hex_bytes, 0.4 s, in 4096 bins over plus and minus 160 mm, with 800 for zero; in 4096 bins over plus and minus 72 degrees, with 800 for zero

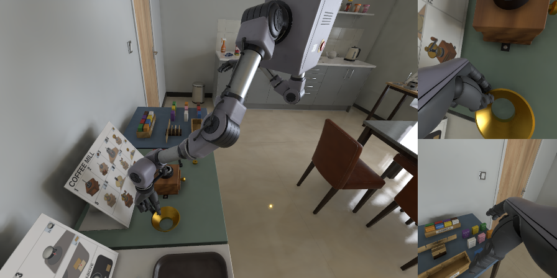R 132 349 1249, -54 82 -19, -65 -27 71, 96, tips 15 -12 123, 26 105 124, 5 106 125, -16 106 122, -40 102 103. L -166 700 455, 48 79 -39, 60 -62 -50, 0, tips 15 -41 123, 21 -52 125, 5 -51 124, -11 -40 61, -27 -38 56. Base. Camera 759, 4 57 82, 100 -6 0

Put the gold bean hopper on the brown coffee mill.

8008008008008008000008008008008008008008008008008008008008008008009C686F3D47F08627D4FFF8008008008008008008008008007FF7F37D17FF7F37E9800800800
